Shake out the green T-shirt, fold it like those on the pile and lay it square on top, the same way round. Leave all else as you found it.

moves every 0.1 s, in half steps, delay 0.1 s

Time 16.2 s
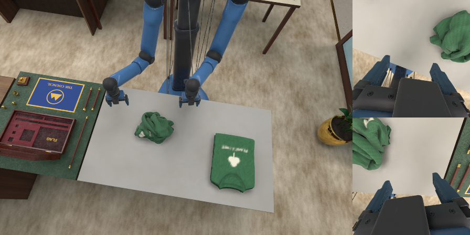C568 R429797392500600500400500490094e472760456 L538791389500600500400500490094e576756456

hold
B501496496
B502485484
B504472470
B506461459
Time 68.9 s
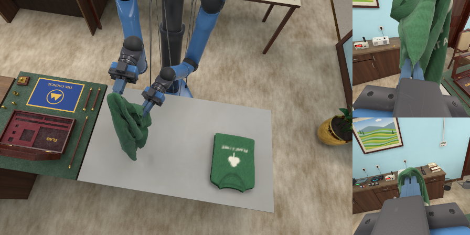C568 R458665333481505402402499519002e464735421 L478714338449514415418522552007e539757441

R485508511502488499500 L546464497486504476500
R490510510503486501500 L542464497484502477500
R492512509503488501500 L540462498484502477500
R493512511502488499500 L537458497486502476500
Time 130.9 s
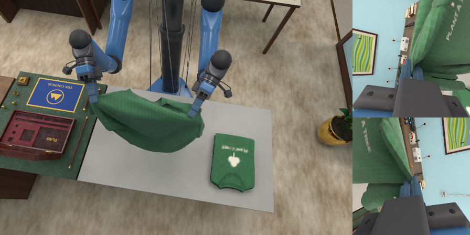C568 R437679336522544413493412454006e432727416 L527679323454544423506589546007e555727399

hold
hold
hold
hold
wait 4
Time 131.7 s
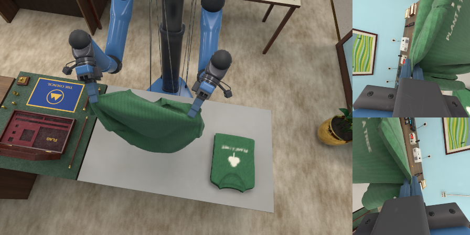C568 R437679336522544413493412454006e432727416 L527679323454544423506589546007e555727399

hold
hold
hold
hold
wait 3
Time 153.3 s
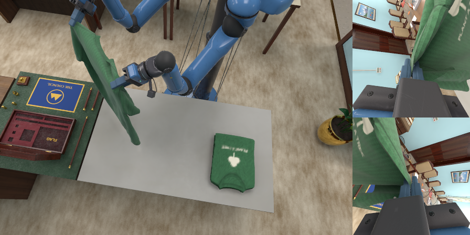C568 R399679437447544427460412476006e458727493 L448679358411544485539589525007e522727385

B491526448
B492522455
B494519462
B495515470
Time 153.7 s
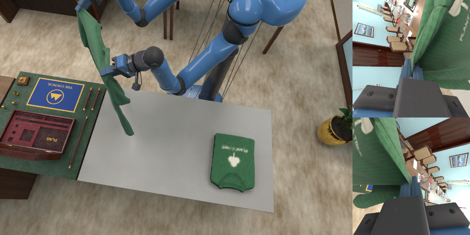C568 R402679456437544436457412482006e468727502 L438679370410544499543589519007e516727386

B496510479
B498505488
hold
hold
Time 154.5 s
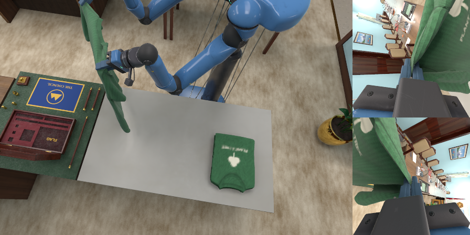C568 R403679463433544440456412484006e471727504 L434679376410544504544588516007e514727386

hold
hold
hold
hold
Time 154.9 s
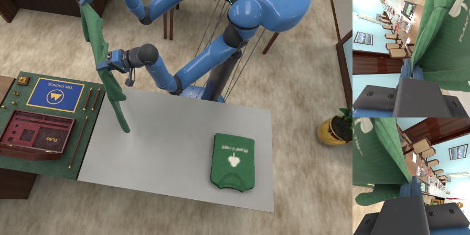C568 R403679462433544440456412484006e471727504 L435679375410544504544589516007e514727386

hold
hold
hold
hold
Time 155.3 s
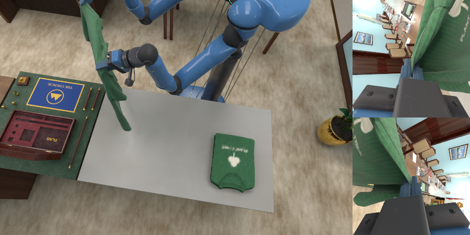C568 R403679462433544440456412484006e471727504 L434679375410544504544588516007e514727386

hold
hold
hold
hold
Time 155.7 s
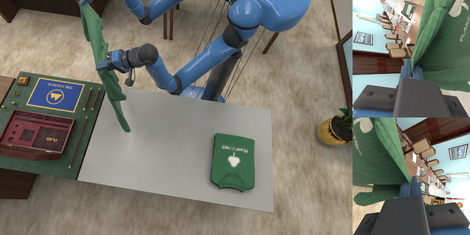C568 R403679462433544440456412484006e471727504 L434679375410544504544588516007e514727386

hold
hold
hold
hold
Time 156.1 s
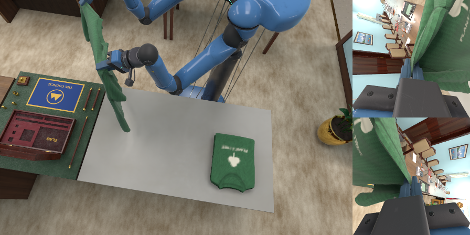C568 R403679462433544440456412484006e471727504 L434679375410544504544588516007e514727386

hold
hold
hold
hold
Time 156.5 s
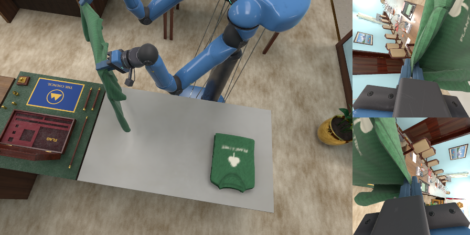C568 R403679462433544440456412484006e471727504 L434679375410544504544588516007e514727386

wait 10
R500500496500502500500 L497500495
R500502491 L490502487498500501500
R499504482498504501500 L480502477498500504500
R497504479499508503500 L474504471496502505500
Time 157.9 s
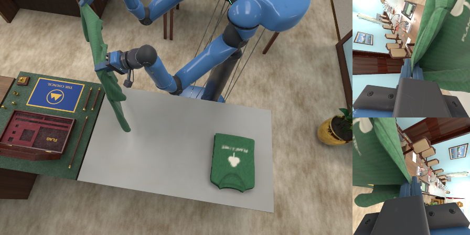C568 R403679460432543441456411486006e472728502 L432679373410543504543589515007e514727385

R497506474499508503500 L471506466496502505500
R497506470499508503500 L469506462496502505500
R497506470499508503500 L469506462496500505500
R496506472499508503500 L470508464496500505500
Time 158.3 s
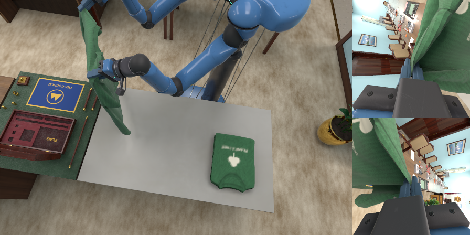C568 R402681454428542445457410489006e475729497 L425681364408540504540591512007e515726382

R496508472500508500500 L469506465494502506500
R496508472498510501500 L469506465494502506500
R496506472499510503500 L470506467496500505500
R498506471499508503500 L471508466496500505500
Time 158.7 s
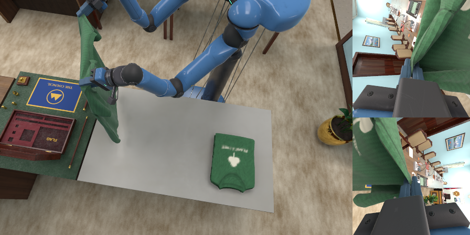C568 R401683448424541450457410492006e478730491 L417683357407537504537592508007e515724380

R498506471499508503500 L471506466494500506500
R496508472499508503500 L471506468494500506500
R497508474499508503500 L471506468496502505500
R499508473498508501500 L472508467496502505500
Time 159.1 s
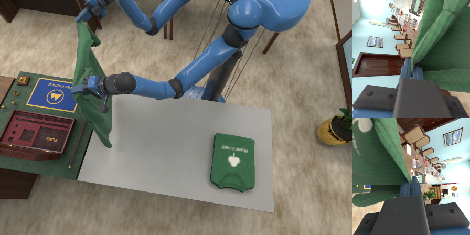C568 R400685441420539454458409495006e481731487 L410685349406534504534594504007e514721377

R499508473498508501500 L473508469497500506500
R500508472499508503500 L473508469499500505500
R500508472499508503500 L474506471499502505500
R500508472501508502500 L474506471497502506500
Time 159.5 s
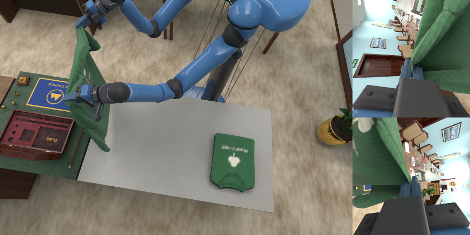C568 R399687435417538459459409498006e484732482 L404687342405530504530595503007e513717375

R500508472499508503500 L474508471497500506500
R501508474499508503500 L474508471497500506500
R503508473499508503500 L475506473
R505508472499508503500 L475508473499502505500
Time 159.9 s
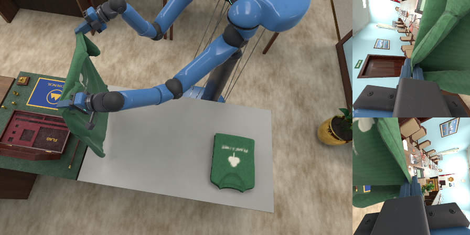C568 R399689429414537464460408500006e487732479 L398689336404527505527596501007e512714373

R504508475499510503500 L475508473497502506500
R503508473501508502500 L476510474497500506500
R504506475501508502500 L477506476499500505500
R506506478498506501500 L479506480498502504500
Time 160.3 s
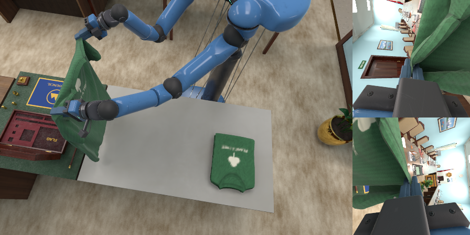C568 R400691422411535470462407503006e490731474 L392691329403522505522597499007e510705370

R504506484498504501500 L487504485498500504500
R502504492501504502500 L492502491499500503500
R501500497
R502498499 L500498500
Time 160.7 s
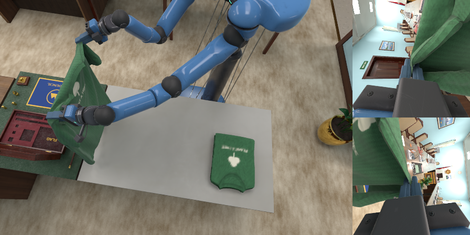C568 R400692420410535473463407504006e492731472 L389692327402521506521598498007e510701368

hold
hold
hold
hold
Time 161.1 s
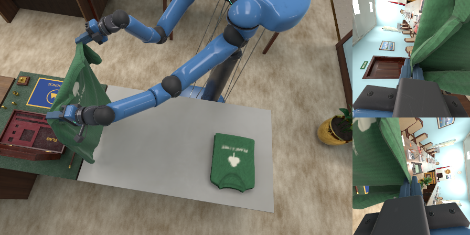C568 R400692419410535473463407504006e492731472 L389692327402521506521598498007e510701368

R501500502 L500498500
R498500501 L497500502
hold
hold
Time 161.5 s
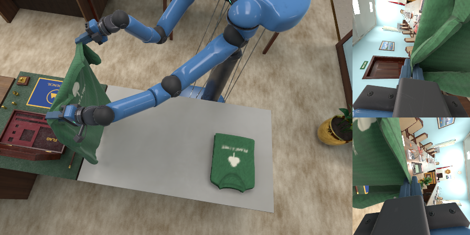C568 R400692419410535473463407504006e492731472 L389692327402521506521598498007e509700369

R501498502
L502498499
hold
hold
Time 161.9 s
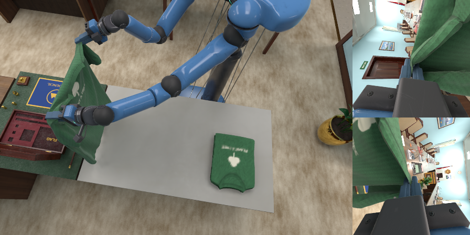C568 R400692419410535472463407504006e492731472 L389692327402521506521598498007e509700368

hold
hold
hold
hold
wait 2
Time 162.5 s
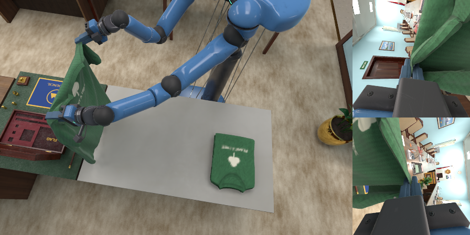C568 R400692419410535473463407504006e492731472 L389692327402521506521598498007e509700368

hold
hold
hold
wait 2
R507504501499500498500 L507504501
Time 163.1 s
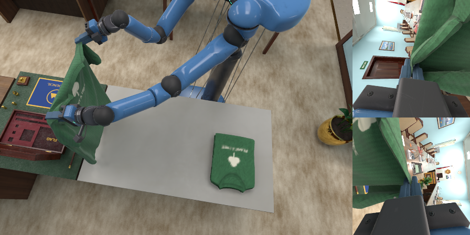C568 R400692419410535473463407504006e492731472 L389692327402521506521598498007e509700368

R516512500 L516510500499500498500
R527520499498498497500 L527520499500502496500
R534526499497498495500 L535524496500504496500
R540532498497500495500 L542532497500504496500
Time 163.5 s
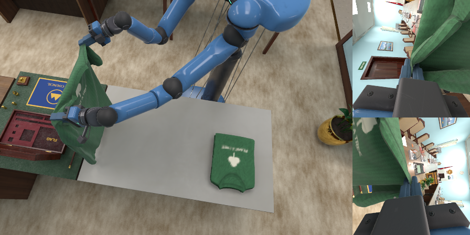C568 R405697419412537471460408505006e495735473 L394697327403523507523597498007e512707368

R542534497497500495500 L543534499500504496500
R544534496499498494500 L544534496500506496500
R544534496499498494500 L544532496500506496500
R544534496499498494500 L544534496501504495500
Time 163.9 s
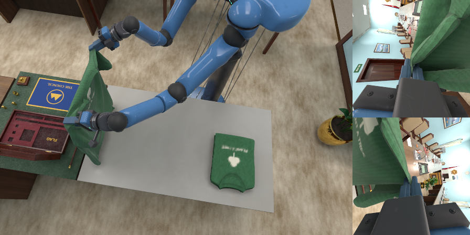C568 R414705418414540470456410506006e501741475 L404705326404527511527596497007e518716367

R545534495 L544534496501504495500
R544534496500498496500 L545534498500506496500
R544534496497498495500 L546534497500504496500
R544534496498500492500 L544536496500502496500
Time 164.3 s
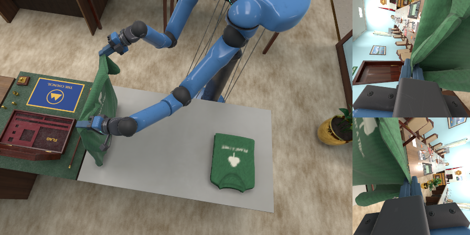C568 R424713417416543468453412506006e508746478 L414713325406531514531595496007e524723367

R544536496497500490500 L541536495499502494500
R544538496497498490500 L543536494501502493500
R544536496498498492500 L542536497500502496500
R544536496500498491500 L542536497500502496500
